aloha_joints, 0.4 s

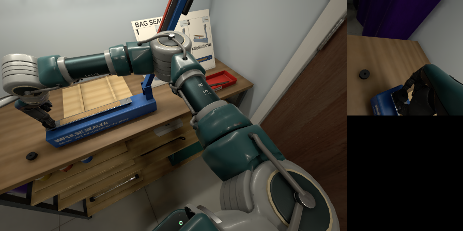R joints 97 19 -93 90 -110 63 -132, 597 104 98, 0 0 -100, 87 49 0, 10, tips 15 30 124, 16 66 125, 6 43 71, -10 40 63, -21 39 58. Torso joints 515. Base. Camera 115 -50 472, 51 -40 -77, -62 -79 0
[1.695, 0.327, -1.619, 1.565, -1.918, 1.092, -2.308, 0.11, 0.015, 0.030, 0.124, 0.016, 0.066, 0.125, 0.006, 0.043, 0.071, -0.010, 0.040, 0.063, -0.021, 0.039, 0.058, 0.515, 0.000, 0.000, 0.000]

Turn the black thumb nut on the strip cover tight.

[1.738, 0.096, -1.668, 1.450, -2.044, 1.605, -1.425, 0.00, 0.017, 0.040, 0.121, 0.017, 0.055, 0.122, 0.006, 0.044, 0.066, -0.010, 0.040, 0.059, -0.021, 0.040, 0.054, 0.515, 0.000, 0.000, 0.000]
